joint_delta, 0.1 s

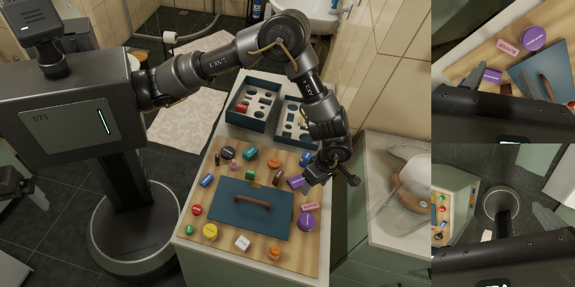R joints 131 19 -85 121 -84 43 -164, 371 -109 331, 0 0 -100, 0 -100 0, 110. L joints -32 136 -28 95 -18 33 -46, 392 654 112, 0 0 -100, 22 -98 1, 65. Torso joints 644. Camera 741 224 868, -62 18 -77, 28 96 0

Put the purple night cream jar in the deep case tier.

R500500500501500500501500 L457504595471447509484500
